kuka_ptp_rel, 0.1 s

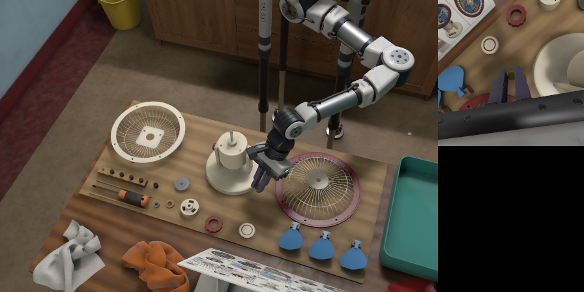R joints -68 86 90 112 -77 -62 -17, 793 43 108, 46 -25 -86, -48 -88 -1, 13. Torso joints 686. Base. Camera 1413 268 1297, -50 -27 -83, -36 93 -8

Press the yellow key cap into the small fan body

PTP_REL {A1 -1.81, A2 0.08, A3 0.74, A4 5.97, A5 5.47, A6 -3.17, A7 -11.64}
GRIP(0.0)
SET_torso({t1 4.5})
